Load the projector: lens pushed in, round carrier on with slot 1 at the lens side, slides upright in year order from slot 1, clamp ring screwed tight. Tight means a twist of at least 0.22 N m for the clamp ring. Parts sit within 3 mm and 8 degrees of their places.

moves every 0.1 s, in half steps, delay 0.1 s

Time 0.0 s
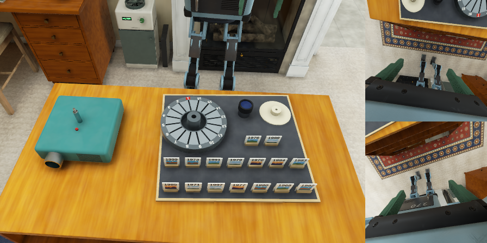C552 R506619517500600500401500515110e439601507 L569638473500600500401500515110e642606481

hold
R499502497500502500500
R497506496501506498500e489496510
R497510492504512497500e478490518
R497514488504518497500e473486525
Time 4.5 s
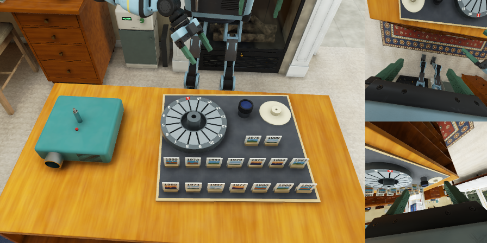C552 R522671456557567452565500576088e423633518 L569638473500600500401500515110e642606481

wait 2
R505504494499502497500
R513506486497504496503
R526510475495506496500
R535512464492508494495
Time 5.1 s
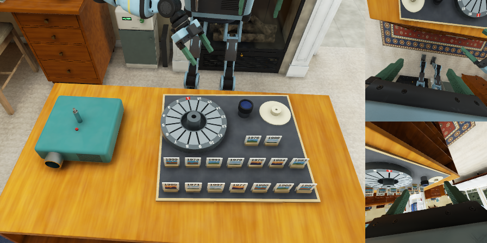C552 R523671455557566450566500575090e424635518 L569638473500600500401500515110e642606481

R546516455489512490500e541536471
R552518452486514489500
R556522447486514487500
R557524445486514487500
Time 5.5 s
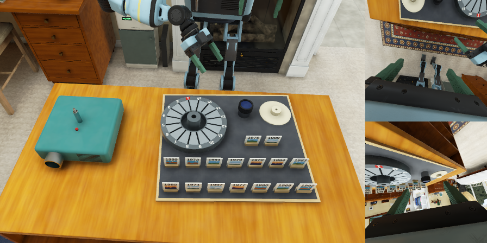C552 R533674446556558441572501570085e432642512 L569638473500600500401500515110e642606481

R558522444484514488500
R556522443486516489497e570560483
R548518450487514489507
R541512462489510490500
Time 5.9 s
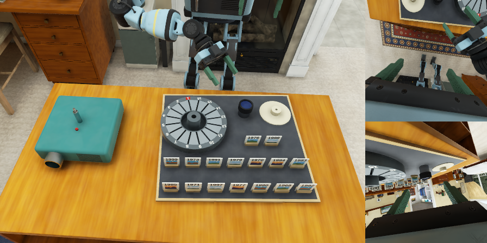C552 R545679434554547430579501562082e447655507 L569638473500600500401500515110e642606481

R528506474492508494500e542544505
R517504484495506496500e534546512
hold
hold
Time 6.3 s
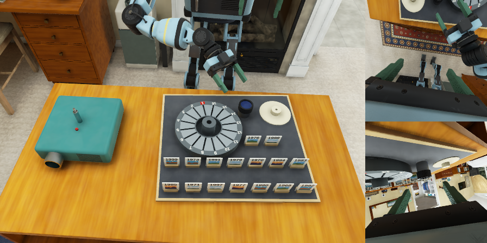C552 R552681427552540425582500557082e457665507 L569638473500600500401500515110e642606481

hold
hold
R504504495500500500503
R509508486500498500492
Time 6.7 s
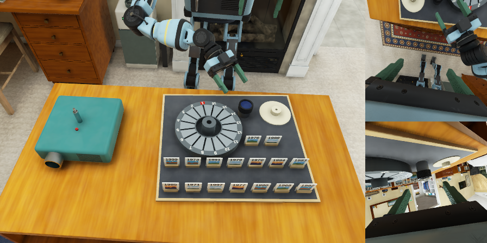C552 R552681427552539424582500557082e457666508 L569638473500600500401500515110e642606481

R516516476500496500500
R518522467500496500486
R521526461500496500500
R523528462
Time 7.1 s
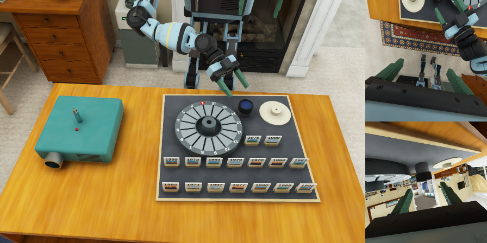C552 R555685422554539426581500559070e461665506 L569638473500600500401500515110e642606481

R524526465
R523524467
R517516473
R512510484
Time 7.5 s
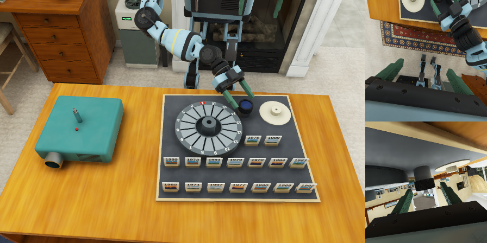C552 R560690415555539426580500559070e470665503 L569638473500600500401500515110e642606481

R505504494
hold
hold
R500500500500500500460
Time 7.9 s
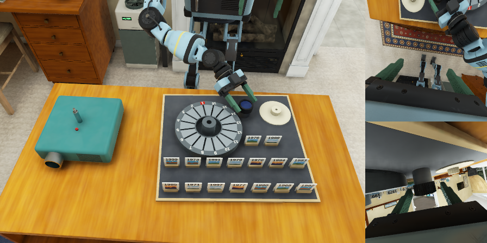C552 R562692412555539426580500559070e473664503 L569638473500600500401500515110e642606481

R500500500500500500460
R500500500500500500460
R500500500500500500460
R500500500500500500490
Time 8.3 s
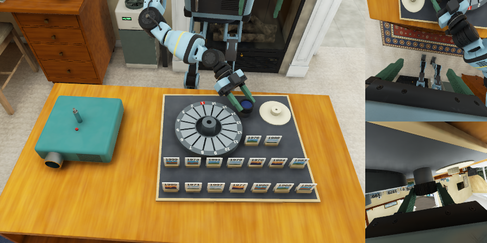C552 R562692412555539426580500559051e473664503 L569638473500600500401500515110e642607481

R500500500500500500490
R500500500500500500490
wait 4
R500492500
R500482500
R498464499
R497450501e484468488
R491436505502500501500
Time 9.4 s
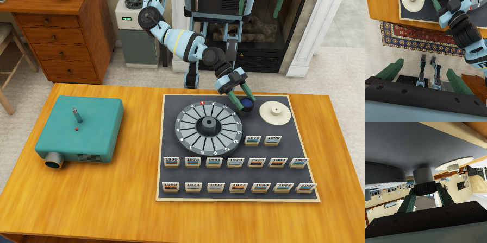C552 R561688412555539426580500559051e472663502 L569638473500600500401500515110e642607481

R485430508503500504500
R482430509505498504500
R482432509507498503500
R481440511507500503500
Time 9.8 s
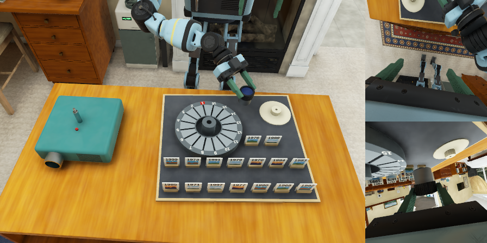C552 R559674414554542427580500560051e466654499 L569638473500600500401500515110e642606481

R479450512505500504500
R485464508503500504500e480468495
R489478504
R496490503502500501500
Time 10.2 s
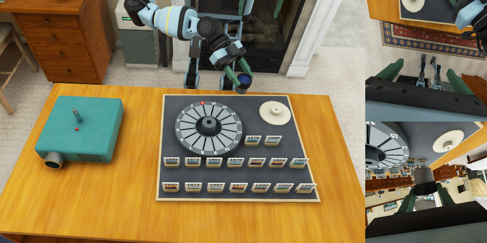C552 R555663416553546429580500560051e462645497 L569638473500600500401500515110e642607481

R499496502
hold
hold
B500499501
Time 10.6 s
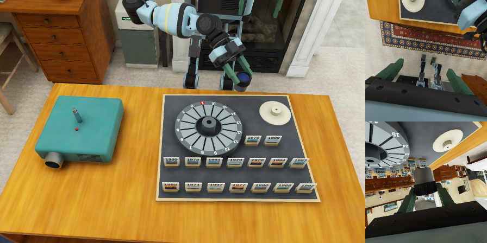C552 R554662416553547429580500560051e461644497 L569638473500600500401500515110e642607481

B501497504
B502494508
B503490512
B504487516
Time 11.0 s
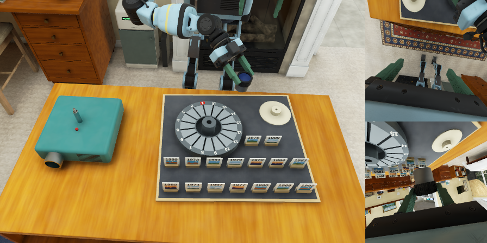C552 R555662416554547430579500561051e461644496 L569638473500600500401500513110e642607482

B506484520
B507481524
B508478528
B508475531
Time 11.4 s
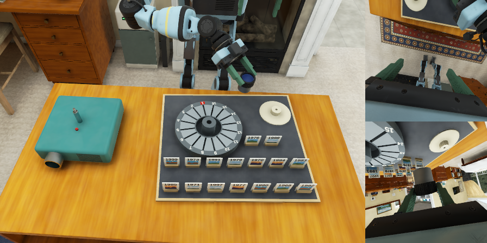C552 R558662415558547434575500566051e459644489 L568638473500600500400500506110e640607486

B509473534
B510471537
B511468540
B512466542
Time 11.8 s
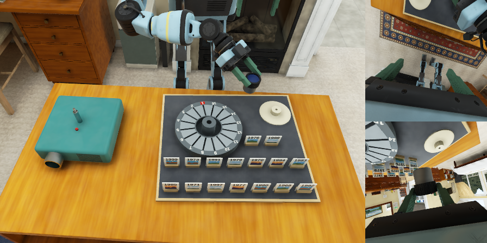C552 R563662415565547440568500574051e456644478 L567638473500600500400500496110e637607494

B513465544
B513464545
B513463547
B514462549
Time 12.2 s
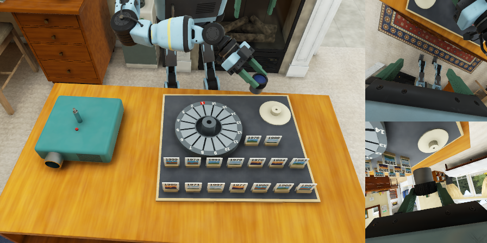C552 R568662414572547449557500582051e454644464 L565638473500600500402500483110e632607503

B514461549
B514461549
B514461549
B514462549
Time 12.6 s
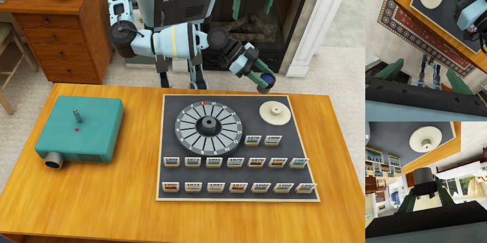C552 R575662415579547461545500589051e455644447 L563638472500600500405500468110e625607512

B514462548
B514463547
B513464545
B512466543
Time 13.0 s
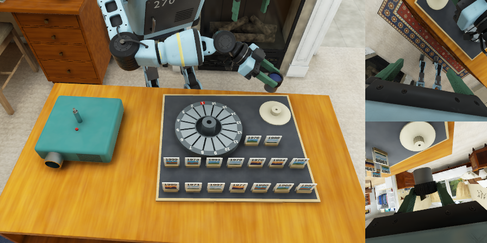C552 R581662417584547472531500595051e458644431 L561638472500600500411500455110e617607520

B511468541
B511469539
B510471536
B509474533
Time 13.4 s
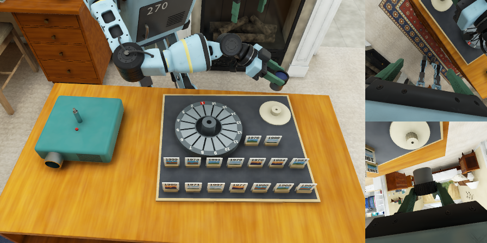C552 R586662419587547483519500598051e463644418 L560638471500600500417500444110e609607526

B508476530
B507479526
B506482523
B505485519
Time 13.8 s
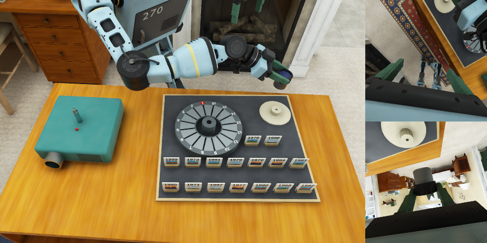C552 R590662421588547490511500599051e467644408 L559638470500600500422500437110e603607529

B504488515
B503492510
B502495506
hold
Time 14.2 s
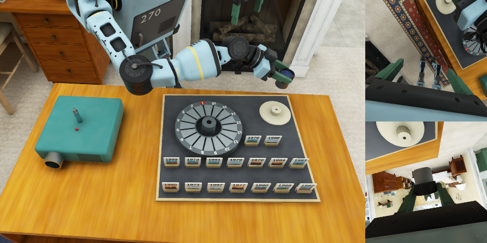C552 R591662421588547494507500600051e470644404 L558638470500600500425500434110e599607531

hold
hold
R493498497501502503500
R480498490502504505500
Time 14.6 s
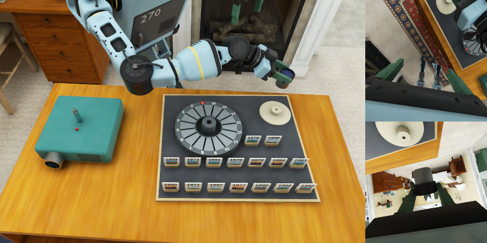C552 R592662422588547494507500600051e470644403 L559638470500600500425500434110e599607531

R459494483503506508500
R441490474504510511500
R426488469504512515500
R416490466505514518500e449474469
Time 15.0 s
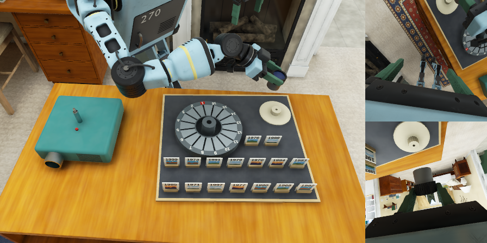C552 R582660417584553490513498599051e464643400 L558638470500600500425500434110e599607531

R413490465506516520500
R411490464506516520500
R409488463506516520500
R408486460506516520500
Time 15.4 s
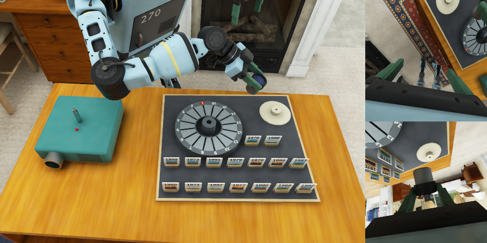C552 R563658410574565483524497597051e453638393 L558638470500600500425500434110e599607531

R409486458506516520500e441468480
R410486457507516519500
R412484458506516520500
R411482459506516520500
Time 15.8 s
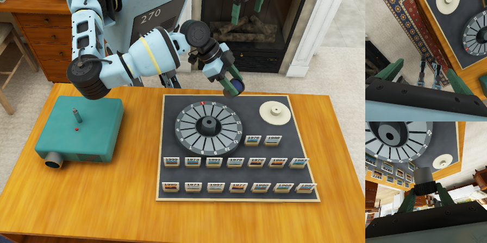C552 R543655401562575478536497593051e440632389 L558638470500600500425500434110e599607531

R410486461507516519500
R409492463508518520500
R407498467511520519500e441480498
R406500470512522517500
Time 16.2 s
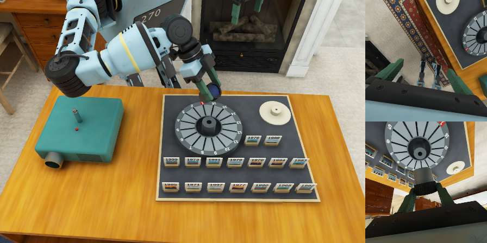C552 R524653393548584476548498588051e428628387 L558638470500600500425500434110e599607531

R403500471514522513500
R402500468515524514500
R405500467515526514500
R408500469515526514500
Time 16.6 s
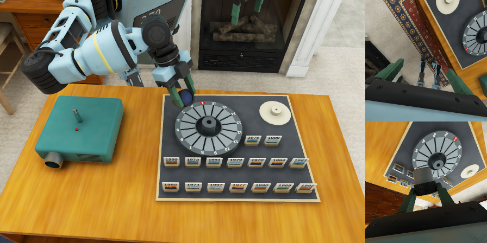C552 R503653386535591477562496578051e413626388 L558638470500600500425500434110e599607531

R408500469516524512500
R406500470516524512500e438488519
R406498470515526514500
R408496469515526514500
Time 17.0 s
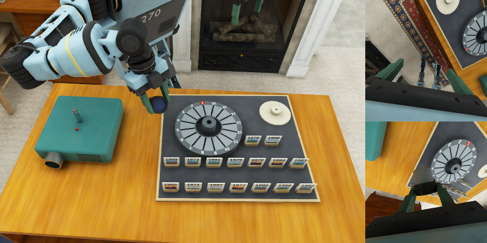C552 R483653379522596483576494564051e399624391 L558638470500600500425500434110e599607531

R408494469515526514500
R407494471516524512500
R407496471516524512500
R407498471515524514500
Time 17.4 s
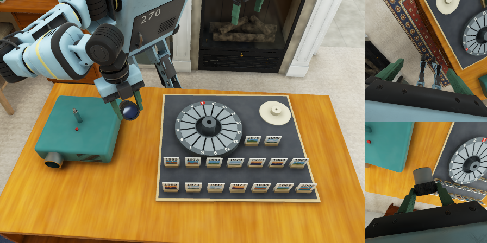C552 R463652373511599492587495548051e389623396 L559638470500600500425500434110e599607531

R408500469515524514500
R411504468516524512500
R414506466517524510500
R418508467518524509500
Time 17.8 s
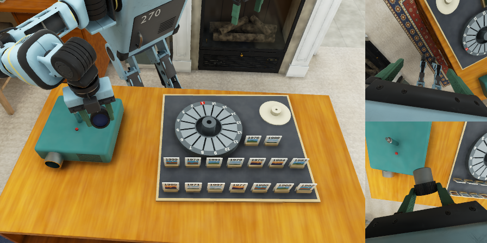C552 R444652366501600503595498531051e381622400 L558638470500600500425500434110e599607531

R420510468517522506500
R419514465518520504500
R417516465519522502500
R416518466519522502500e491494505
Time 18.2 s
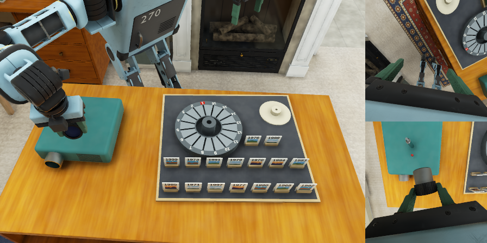C552 R426655358499598517599499515051e377623403 L558638470500600500425500434110e599607531

R430512471516516503500e497484501
R446506474513514504500e504480495
R463502480510510503500
R474502485506508501500e506486496 Le501502498
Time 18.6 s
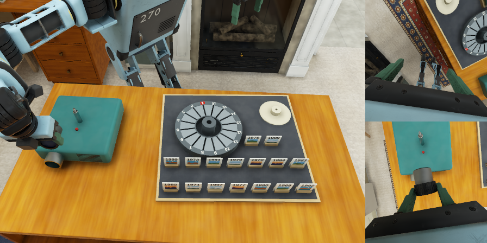C552 R412657352500596529600500502051e377620403 L558638470500600500425500434110e599606531

R486500491
R495498496
hold
hold
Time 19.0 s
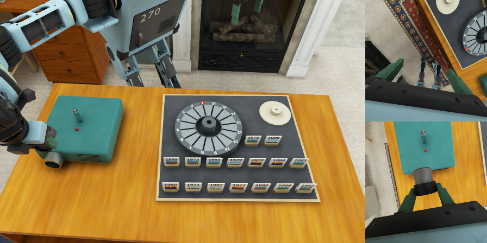C552 R410657350501595531600500500051e378618403 L558638470500600500425500434110e599606531

R500498500502500501500
hold
R498502499
R493506497
R484514492503502499500
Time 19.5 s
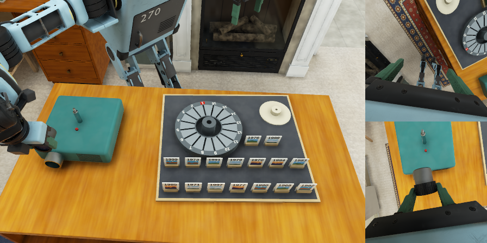C552 R410657350500595531600500500051e378618402 L558638470500600500425500434110e599606531

R471526482506504501500
R465538472509506500500
R461546470509506500500
R462544473506504501500
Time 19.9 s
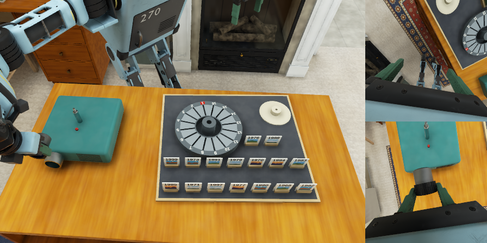C552 R404663347501594535600500497051e381619401 L558638470500600500425500434110e599606531

R471532482504502500500
R483518490502502501500
R494508495
R499502497500500500500
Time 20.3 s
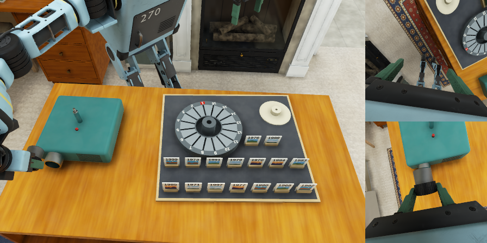C552 R398670342502592539600500494051e386621397 L558638470500600500425500434110e599606531

hold
hold
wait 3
R503498499
hold
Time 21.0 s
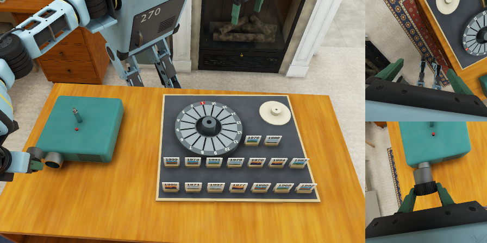C552 R398671342502592539600500494051e387621397 L558638470500600500425500434110e599606531

hold
hold
R497506501
R497514501
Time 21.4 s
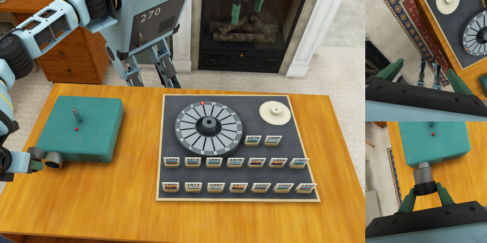C552 R398670342502592539600500494051e387621397 L558638470500600500425500434110e599606531

R500526500
R502540501
R502554501502502501500
R501562503
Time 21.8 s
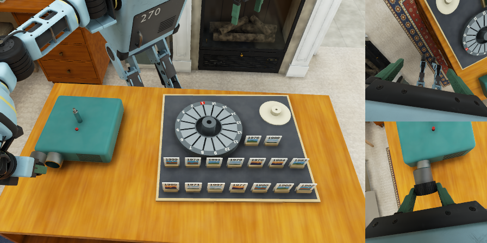C552 R398678342502592539600500494051e387623397 L558638470500600500425500434110e599606531

R498564504
R496562505
R498556504
R501546503
